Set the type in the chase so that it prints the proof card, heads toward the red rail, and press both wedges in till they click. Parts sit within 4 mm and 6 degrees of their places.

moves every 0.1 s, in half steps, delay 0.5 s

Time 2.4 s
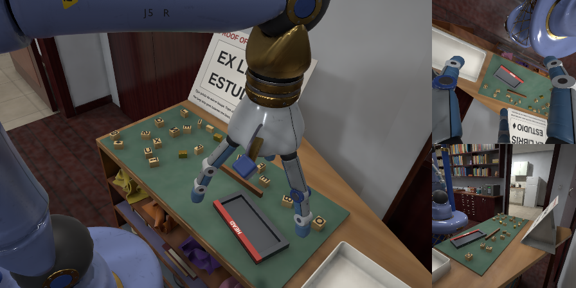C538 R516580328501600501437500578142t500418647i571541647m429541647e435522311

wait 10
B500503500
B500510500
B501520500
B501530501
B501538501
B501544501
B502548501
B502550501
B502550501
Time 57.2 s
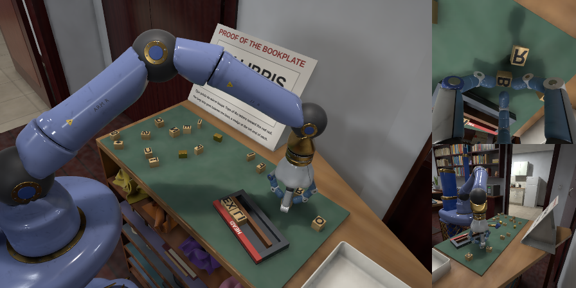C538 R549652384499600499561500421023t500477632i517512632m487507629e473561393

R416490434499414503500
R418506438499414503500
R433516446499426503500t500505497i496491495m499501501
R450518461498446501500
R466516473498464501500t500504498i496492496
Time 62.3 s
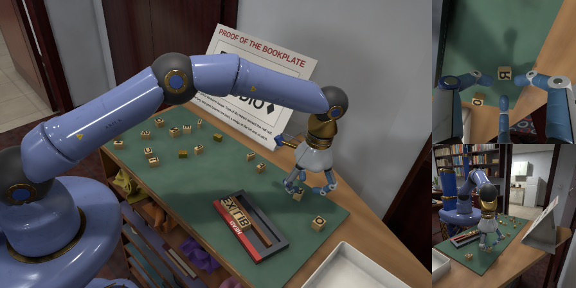C538 R561647392500600499589501546039t500472632i524514633m476514632e482568386

R502528499500498500500
R499520498t500504500i497498499m502499500
R499512498t500506500i495497499m504498500
R501506497
Rt500503500i496498500m504497500
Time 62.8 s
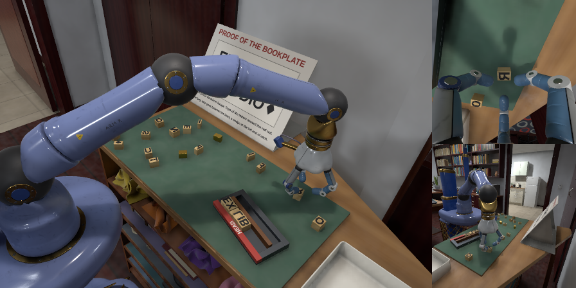C538 R561649392500600499588500547039t500472632i524514633m476514632e482569386

Rt500499500i499499500m504497500
Ri498499499m501499499
R500500500t500501498i496497497m502499498
Rt500504498i493496496m504498497
R500498500m505497497
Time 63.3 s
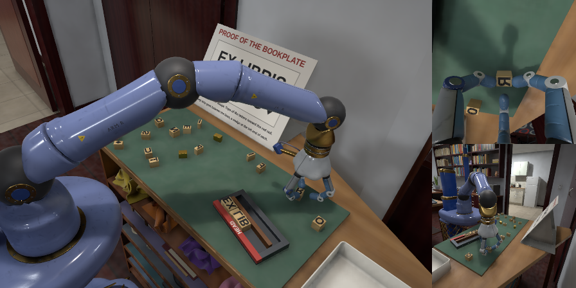C538 R562653392500600499588500547030t500477632i520512633m480512632e483571386

R500496500t500506498i494495497m505497498
R500488500t500507497i495493497
R499480498m502499500
R495466493500502500500i495492496
R485458487500504500500
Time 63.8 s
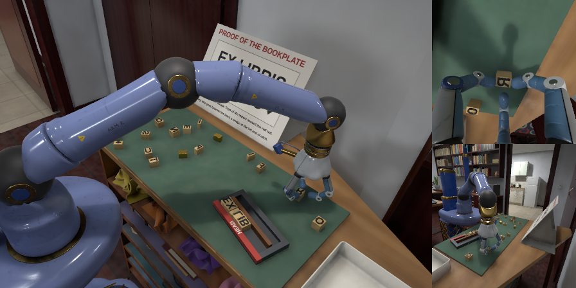C538 R562653392500600499588500547026t500476632i517512632m484509630e483571386

R466454471500510500500
R448458455500516500500
R430472439500522500500
R417486425499526503500i496491496
R409496417499528503500e441432484
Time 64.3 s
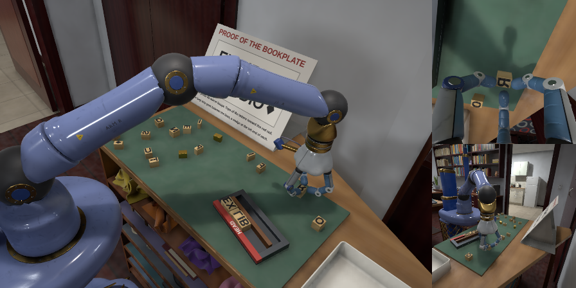C538 R561648391500600499589500546022t500477633i516513632m488507629e482568385

R409500417499528503500e444442483
R418506427499526503500
R432512434499522503500
R451516452499516503500i497491496
R467516469498512501500
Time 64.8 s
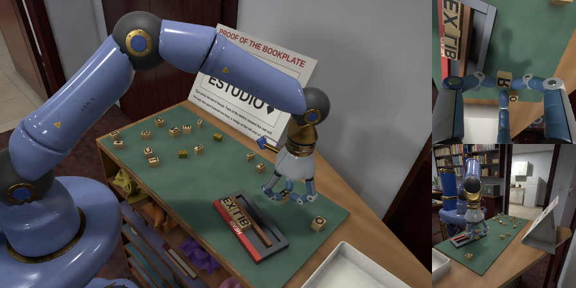C538 R544640376501600499596499530022t500477633i516513632m488507629e469550382

R483510486
hold
R500500500
hold
R500502500
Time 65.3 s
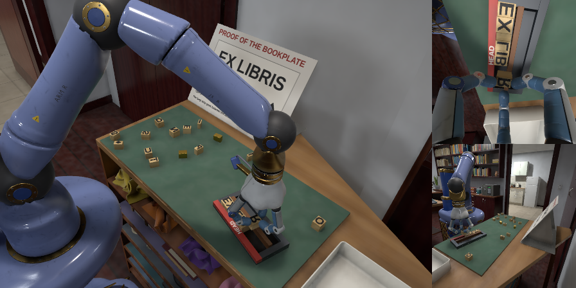C538 R526643360500600500599500510022t500477633i517512633m488507629e458538377

R500508500497498497500
R501514502493496494500
R502514504494496496500
R502512504
R502510505
R503506507
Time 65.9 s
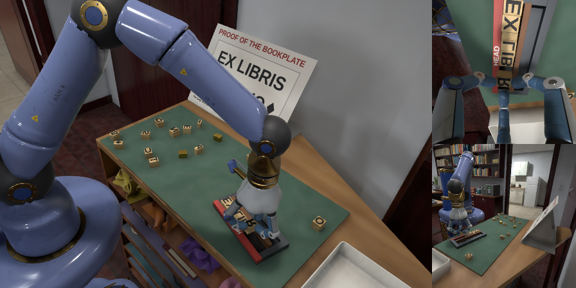C538 R524644359500600499600500509022t500477633i518512633m488507629e458538376

R502506505
R501510502
R498512501
R496510502
R496506502
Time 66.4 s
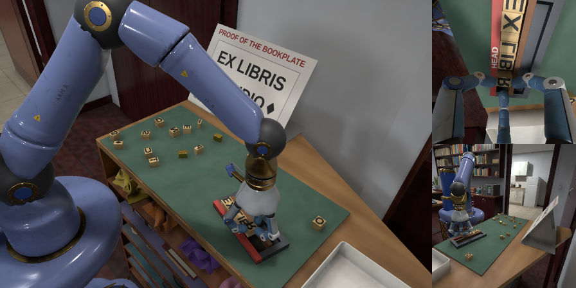C538 R525648359502600495599498511022t500477633i518512633m488507629e458539378

R498504501
hold
hold
hold
R500500500t500503498i497495498
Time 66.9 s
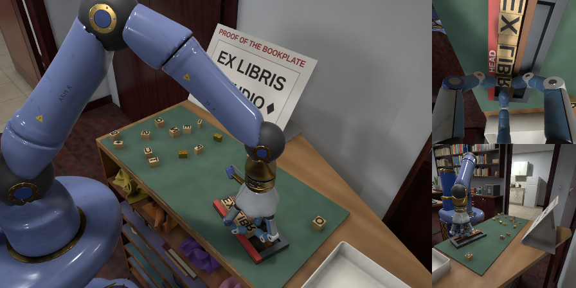C538 R525650360503600495599498511022t500477633i518512633m488507629e459540379

R500502500t500501500i499500500
R499500498t500499500i501501500m499501500
R499496498i501500500
R499484498t500498500i501500500
R499474503t500495500i505502500m492504502
R500466509i506502500m490506503
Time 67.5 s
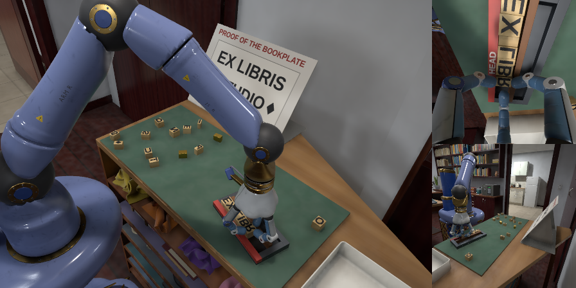C538 R525651360503600495599498511022t500477633i518512633m488507629e459540379

R502466519m490505503
R507478545497502499500
R511492574497502497500m497502501
R514500603494504496500
R516502622494504496500
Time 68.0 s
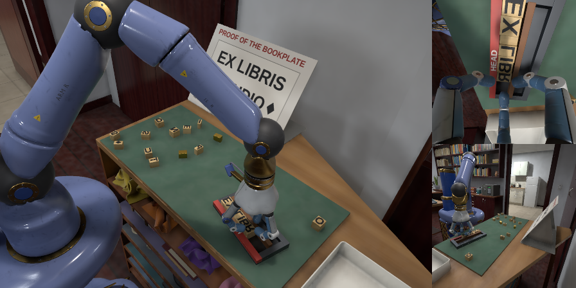C538 R524647360503600495599498511030t500474633i521513633m484509630e458539378

R516502631494504496500
R516500631496504495500e494532570
R516498635496504495500e495540572
R514502636496504495500
R513510623496504495500
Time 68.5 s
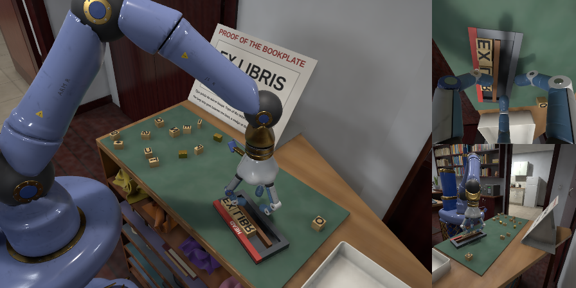C538 R527643379505600492600496509040t500472633i524514633m476514632e454539385

R509516601497504497500
R506518574498502496500
R503516547499502498500
R501508522
R501502506
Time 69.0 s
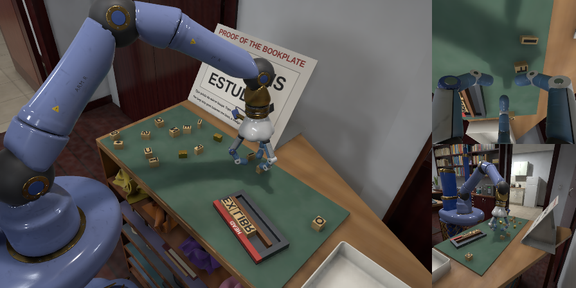C538 R531644414508599486600493505040t500472633i524514633m476514632e454548404

hold
hold
R501512497
R500522496
R500524496
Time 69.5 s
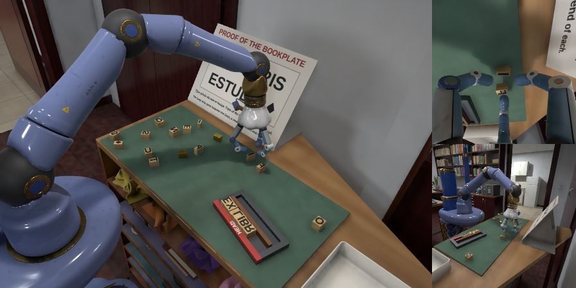C538 R532647428509598484600492503040t500472633i524514633m476514632e455558412

R499518498t500504500i497498500m502499500
R500510500t500506500i495497500m504497500
R500504500
Rt500504499i495497499m504497500
Rt500503500i496498500m504498500
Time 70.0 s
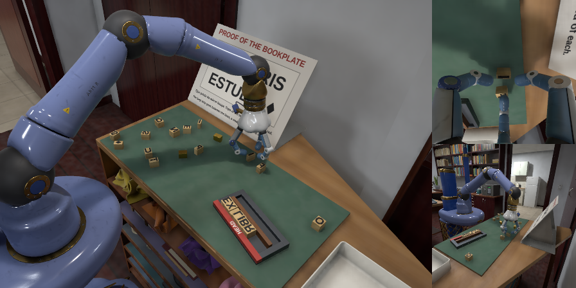C538 R532650428509598484600492503040t500472633i524514633m476514632e456558412

Rt500498500i499499500m501500500
Rt500500498i497497497m502499498
Rt500502497i494495495m504498497
Rt500505497i493496495m506497496
R500496500i494496497
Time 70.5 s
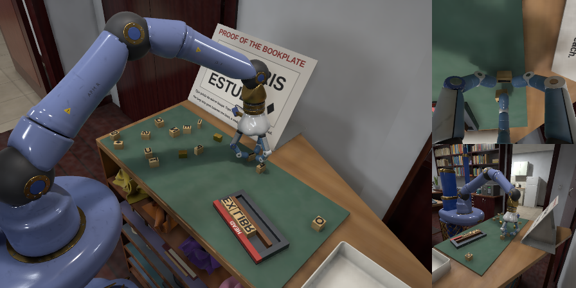C538 R532652428509598484600492503029t500478633i520512633m481511632e456559413

R500488500t500507497i495494497m504498498
R499480498i496493498m502498500
R500468491i496492497
R498458481500498500500
R495454459
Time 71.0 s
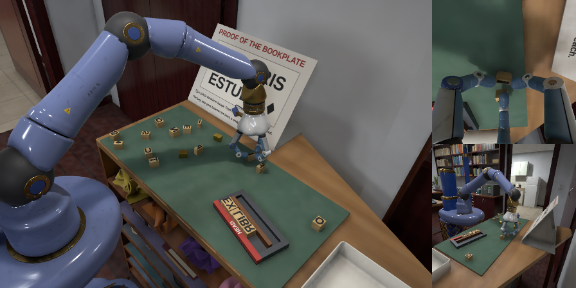C538 R532652428509598484600492503024t500476632i516512631m486508629e456559413

R493456435
R493472414500498500500
R493490398t500505497i497491496
R491498386498498501500m500501500
R492498381498498501500i497491497
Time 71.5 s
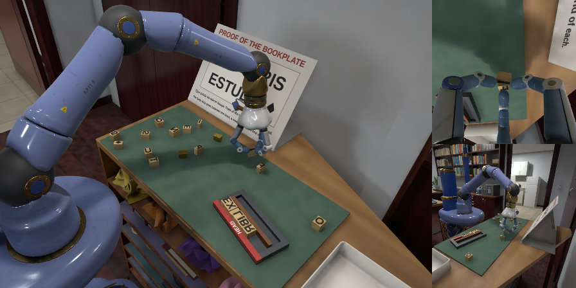C538 R532644425509598485600492504021t500477632i516513632m489506629e455556411

R491498380m499501501
R494498382498498501500
R494498382498496501500
R491502386e504486459
R490508393e508490464
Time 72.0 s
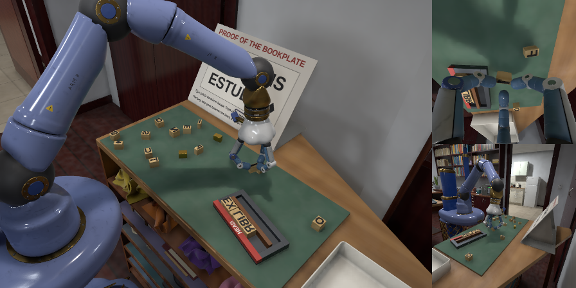C538 R530640399510598485599491506021t500477633i516512633m489506629e451544400

R490514408500498500500t500505498i496492496e512496468
R494516433e514498477
R497516458
R497510477i496492496
hold
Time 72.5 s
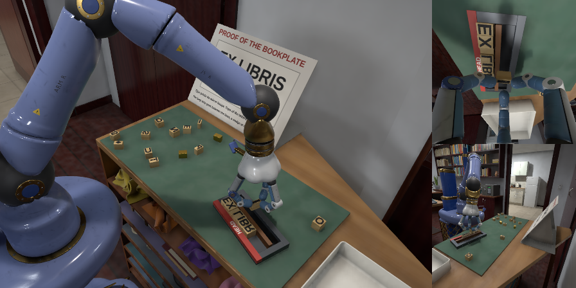C538 R528640368510598485599491508022t500477633i517512633m488507630e452538387

hold
hold
hold
hold
R500508500499496498500
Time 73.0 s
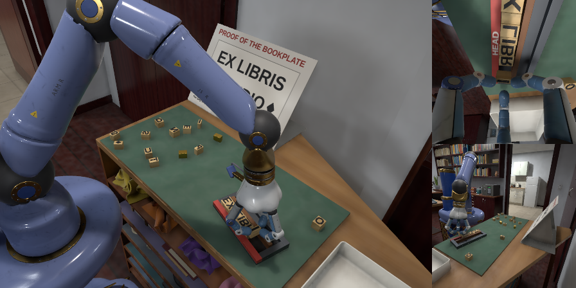C538 R527643355510598485599491509023t500477633i518511633m488507630e455537381

R500516500498494496500
R501518502
R502514504
R502508505
R502504505i497493496m499500500
R502506504
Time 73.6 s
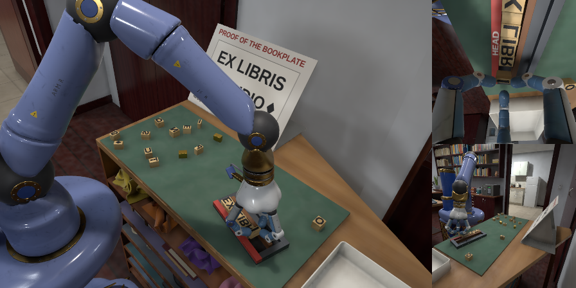C538 R527645355511598485599491511023t500476633i518511633m488507630e455537381

R499510503
R496512502t500506497i495493496
R496510502t500507496m501500499
R498508501i494492495
R498504501
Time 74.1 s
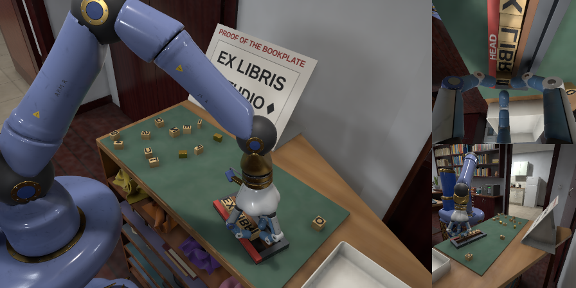C538 R527647356512598485599490512023t500476633i518511633m488507630e456538382

Rm501499500
hold
R500500500
hold
Rt500505498i495494497
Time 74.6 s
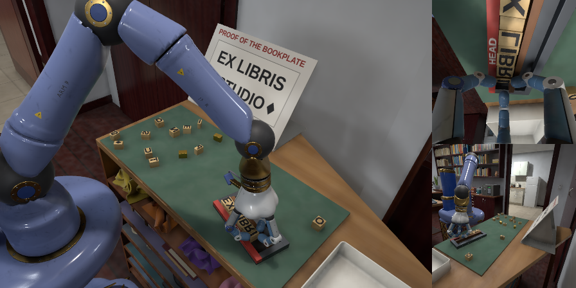C538 R527650356512598485599490512023t500477633i518511633m488507629e457539382

Rt500502499i498498499
Rt500499500i501500500m499500500
R500498500t500498500i501501500m498501500
R500494500t500499500i501500500m499500500
R500486500t500498500i502501500m495503501
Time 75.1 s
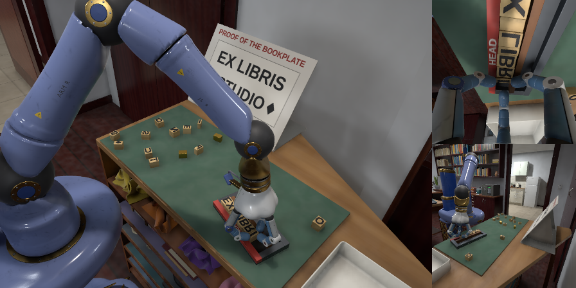C538 R527650356512598485599490512022t500477633i518511633m489506629e457539382

R499478503t500495499i505503499m490506502
R494470507t500496500m490506503
R487470515501502502500
R471478534501508502500m496503502
R454490559502514504500i501500500
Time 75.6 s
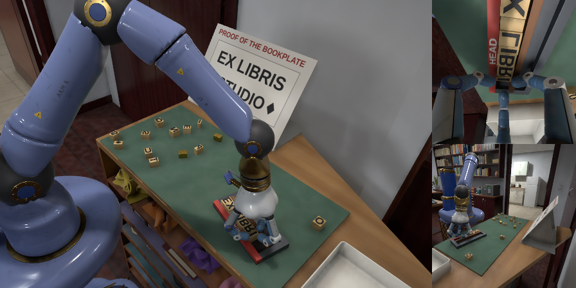C538 R527649356512598485599490512025t500476633i519511634m487507629e456539382

R437500580503518503500
R426506591505520502500t500501499
R417506595506522504500
R415502594504524505500
R417502595506524504500
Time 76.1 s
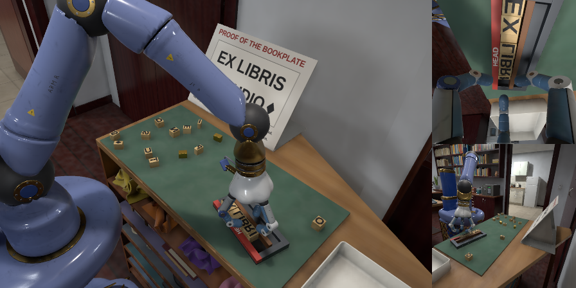C538 R522643362511598485599490508039t500471633i524514633m477513632e451535382

R419502599506522504500
R419498603506522504500
R418496601506522504500e454496514
R419496599508522503500e455498513
R418498597508524503500
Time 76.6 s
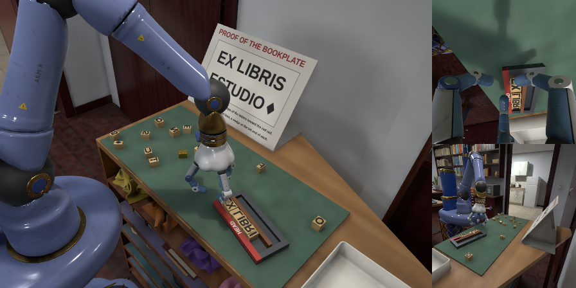C538 R501644386506599487599492488039t500472632i524514633m476514633e436531388

R416500598506524504500
R415498600505522502500
R417498604507522501500
R420500601507522501500
R426506591507520501500
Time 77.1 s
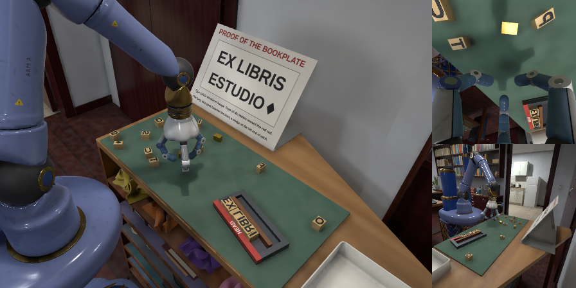C538 R479644413502600492594495467039t500472632i524514633m476514633e423529391

R437512576507516501500
R452516556505512502500
R469516538504510500500
R485512520
hold
